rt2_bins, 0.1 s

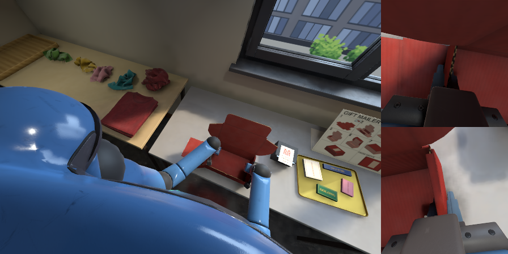R 468 -187 783, 34 0 -94, 1 -100 1, 14. L 483 63 778, 24 1 -97, 0 -100 0, 7. Base. Camera 90 29 1661, 48 23 -85, 43 -90 0

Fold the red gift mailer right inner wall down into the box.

0 128 128 128 128 124 129 229 128 128 128 128 128 128 254 128 128 128
